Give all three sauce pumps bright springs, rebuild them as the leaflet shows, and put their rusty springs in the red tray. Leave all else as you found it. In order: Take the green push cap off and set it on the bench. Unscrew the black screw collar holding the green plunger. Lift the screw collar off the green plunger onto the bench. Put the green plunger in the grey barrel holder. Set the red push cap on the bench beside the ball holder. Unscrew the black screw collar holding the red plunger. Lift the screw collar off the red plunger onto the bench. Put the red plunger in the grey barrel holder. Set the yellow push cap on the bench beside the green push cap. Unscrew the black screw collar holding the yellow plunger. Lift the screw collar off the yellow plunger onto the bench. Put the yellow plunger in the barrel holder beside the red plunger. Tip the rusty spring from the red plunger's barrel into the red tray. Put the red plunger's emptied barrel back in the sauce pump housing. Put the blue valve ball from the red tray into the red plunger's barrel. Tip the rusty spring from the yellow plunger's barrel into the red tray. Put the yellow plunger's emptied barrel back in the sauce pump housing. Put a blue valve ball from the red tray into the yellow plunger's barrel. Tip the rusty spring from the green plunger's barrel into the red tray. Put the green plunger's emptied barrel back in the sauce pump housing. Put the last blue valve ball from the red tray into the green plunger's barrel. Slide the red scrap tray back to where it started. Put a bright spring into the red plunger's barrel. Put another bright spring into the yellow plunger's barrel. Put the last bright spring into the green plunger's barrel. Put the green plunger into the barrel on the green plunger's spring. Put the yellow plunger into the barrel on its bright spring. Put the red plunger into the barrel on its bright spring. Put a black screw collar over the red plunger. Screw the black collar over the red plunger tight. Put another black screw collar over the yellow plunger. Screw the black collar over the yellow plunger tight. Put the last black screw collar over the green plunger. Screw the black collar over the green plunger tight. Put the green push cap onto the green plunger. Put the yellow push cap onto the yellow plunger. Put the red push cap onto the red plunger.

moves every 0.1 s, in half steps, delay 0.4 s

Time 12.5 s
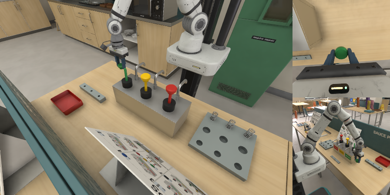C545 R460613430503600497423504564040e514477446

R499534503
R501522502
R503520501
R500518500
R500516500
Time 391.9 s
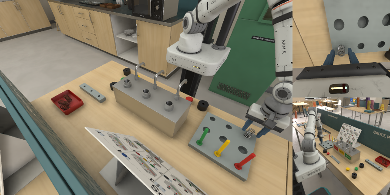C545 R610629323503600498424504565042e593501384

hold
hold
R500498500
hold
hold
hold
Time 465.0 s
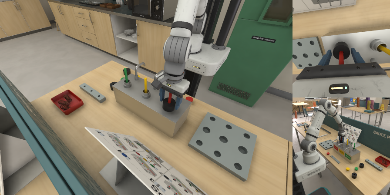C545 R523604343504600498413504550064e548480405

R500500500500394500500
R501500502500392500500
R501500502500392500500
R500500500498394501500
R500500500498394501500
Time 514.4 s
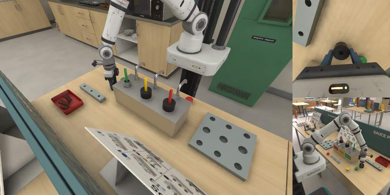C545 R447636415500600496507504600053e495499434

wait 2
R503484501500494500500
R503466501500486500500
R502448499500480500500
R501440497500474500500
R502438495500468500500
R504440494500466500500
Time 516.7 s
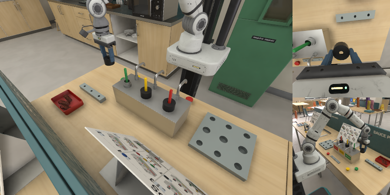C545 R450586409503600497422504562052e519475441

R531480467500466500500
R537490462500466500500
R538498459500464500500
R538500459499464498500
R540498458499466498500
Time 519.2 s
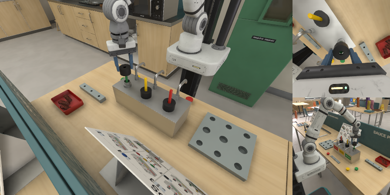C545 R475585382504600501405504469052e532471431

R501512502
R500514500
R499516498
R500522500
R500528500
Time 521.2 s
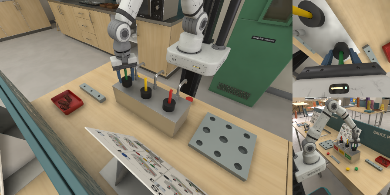C545 R475602382504600501405504469052e525478425

R500506500500594500500
R500506500500606500500
R500506500500608500500
R500506500500608500500
R500506500500610500500
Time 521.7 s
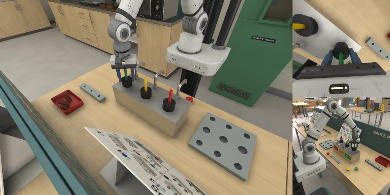C545 R475602382504600500400504505052e525478425

R500506500500610500500
R500506500500608500500
R500506500500608500500
R500506500500610500500
R500506500500610500500
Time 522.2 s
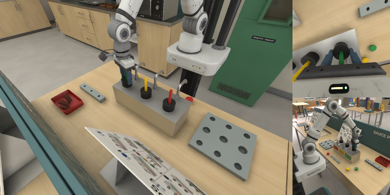C545 R475602383502600496460504592052e525478425

R501506502502608499500
R501504502502608499500
R501504502502610499500
R501504502502610499500
R501504502502608499500
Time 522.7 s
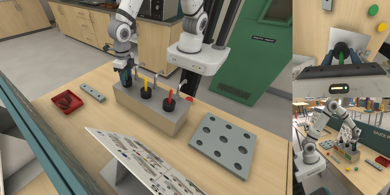C545 R475602383498600497556504583052e525478425

R501504502502608499500
R501504502499604498500
R501504502499580498500
R501504502501552497500
R501502502501526497500
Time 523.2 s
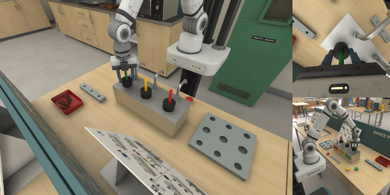C545 R476603383496600500600504496052e525478425

R503502501499510498500
hold
hold
R503504501499500498514
R501504502499500498512
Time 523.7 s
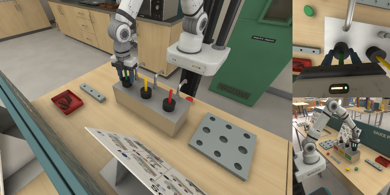C545 R476603383497600502589504455052e525478425

hold
hold
R500500500500500500500
R502498499
R502498499500498500500
R500498500500484500500
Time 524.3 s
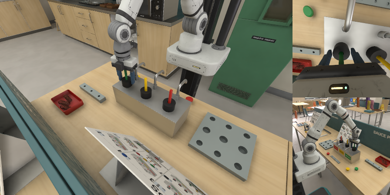C545 R476603383497600502589503455064e525478425

R500500500500464500500
R500500500500434500500
R501500502500408500500
R501500502500396500500
R500500500500394500500
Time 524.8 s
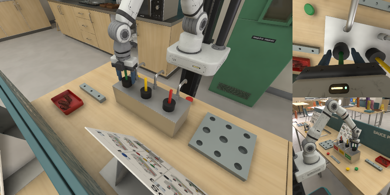C545 R476603383497600502593504463064e525478425

R500500500500394500500
R500500500499394498500
R498500501499394498500
R498500501500394500500
R500500500500394500500
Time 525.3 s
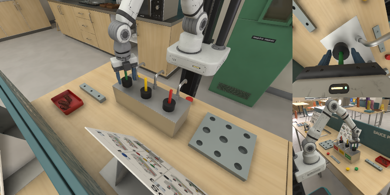C545 R475603383497600498583504556064e525478425

R502500499500394500500
R500500500500392500500
R500500500500392500500
R500500500500394500500
R500500500500394500500
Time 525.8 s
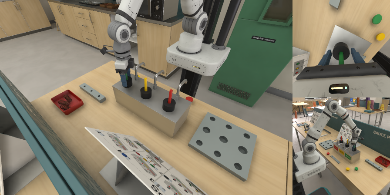C545 R475603383500600496498504600064e525478425

R500500500499394498500
R500498500499394498500
R500498500498394501500
R500500500498394501500
R502500499500394500500
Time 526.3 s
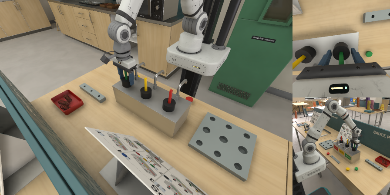C545 R475603382504600498414504551064e525478425

R500500500500392500500
R500500500500392500500
R501500502500394500500
R501500502498394501500
R500498500498394501500
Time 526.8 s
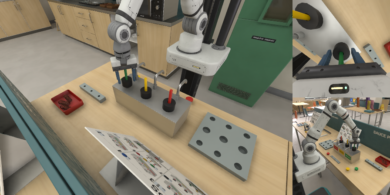C545 R475603382504600502411505455064e525478425

R498498501500394500500
R498500501500398500500
R500500500500422500500
R501498502500450500500
R500498500500476500500
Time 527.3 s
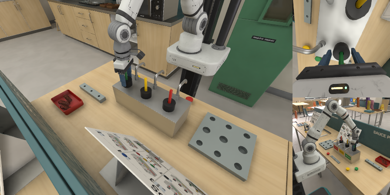C545 R476603382501600504489504401064e525478425

R500500500
hold
R500500500500500500460
R500500500500500500460
R500500500500500500460
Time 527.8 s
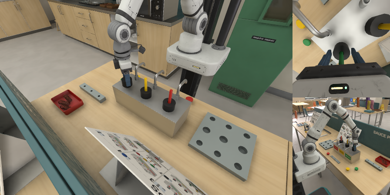C545 R476603382499600504531504405064e525478425

R500500500500500500460
R501500502500500500490
R501500502500500500490
R501500502500504500490
R501500502500516500500
R501502502500534500500
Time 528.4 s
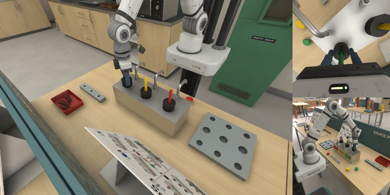C545 R476603382499600504531504405053e525478425

R501502502500566500500
R501502502500594500500
R501502502500604500500
R501502502500606500500
R501502502500608500500
R501502502500608500500
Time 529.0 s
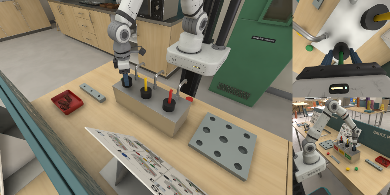C545 R476603382501600504504504400053e525478425

R501502502500608500500
R501502502502608499500
R501502502502608499500
R501500502502606499500
R501500502502606499500
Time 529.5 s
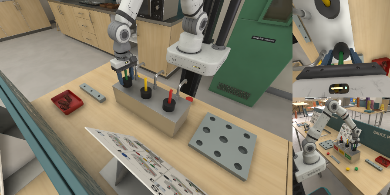C545 R475603382504600501413504450053e525478425

R502500499502606499500
R502500499502608499500
R500500500500608500500
R502500499500606500500
R502500499500606500500
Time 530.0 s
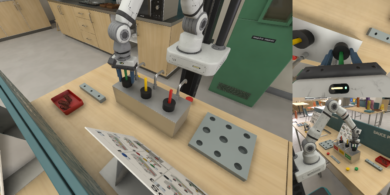C545 R475603382504600498407504537053e525478425

R500500500500606500500
R500498500500606500500
R501498502500608500500
R501498502502608499500
R501498502502606499500
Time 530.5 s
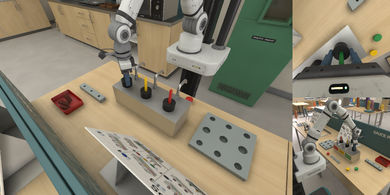C545 R475603383501600496482504598053e525478425

R501498502502606499500
R501498502502606499500
R501498502502606499500
R501498502502608499500
R501498502500602500500
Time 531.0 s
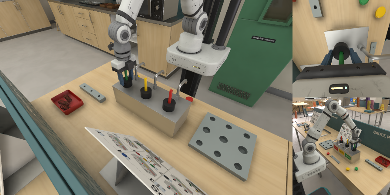C545 R475604383497600498579504561053e525478425

R501498502499578498500
R501500502501550497500
R500500500499526498500
hold
hold
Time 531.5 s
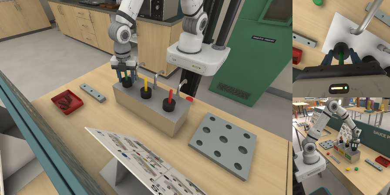C545 R476604383496600501597504477053e525478425

R500500500499500498515
R500500500499500498511
hold
hold
R500498500500496500500
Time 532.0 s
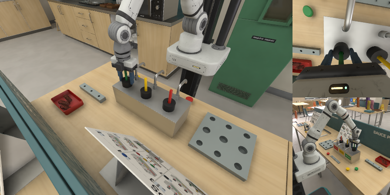C545 R476604383497600502589504454053e525478424

R501498502500482500500
R500500500500464500500
R500500500500436500500
R500500500500408500500
R500498500500396500500
